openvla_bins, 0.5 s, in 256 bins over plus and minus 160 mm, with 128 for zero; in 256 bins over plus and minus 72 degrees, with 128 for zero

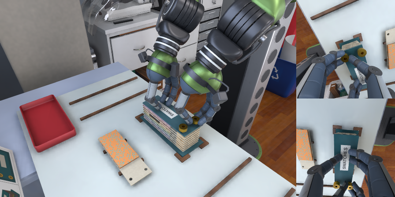R 39 11 572, 3 80 60, 69 -45 57, 13, tips 0 -16 144, 12 15 145, -12 15 145. L 117 49 511, 3 80 60, -98 14 -14, 7, tips 0 14 145, 12 -10 146, -12 -10 147. Base. Camera 446, -3 -80 -60

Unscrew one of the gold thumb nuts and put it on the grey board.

128 128 128 128 128 128 36 128 128 128 128 128 128 128 128 128 128 128 128 128 128 128 49 128 136 129 128 120 128 128 120 129 128 128 128
